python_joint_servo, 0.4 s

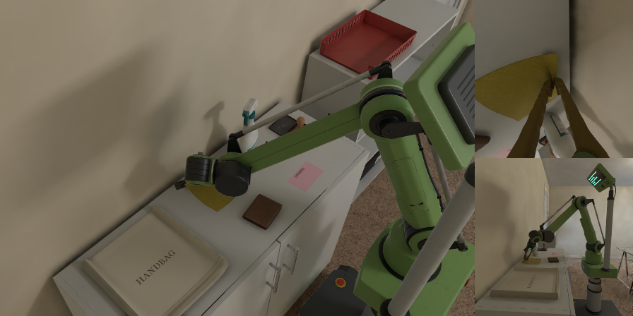R joints -35 28 128 -36 85 131, 717 294 33, 39 -43 -81, 91 4 42, 2. Torso joints 168. Camera -21 1006 1258, 43 -52 -74, -75 -66 4
arm.servo_j([-0.618, 0.495, 2.242, -0.632, 1.491, 2.283])
arm.gripper.move(0.002)
torso.move(0.168)

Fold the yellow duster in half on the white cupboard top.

arm.servo_j([-0.689, 0.484, 2.366, -0.880, 1.400, 2.510])
arm.gripper.move(0.000)
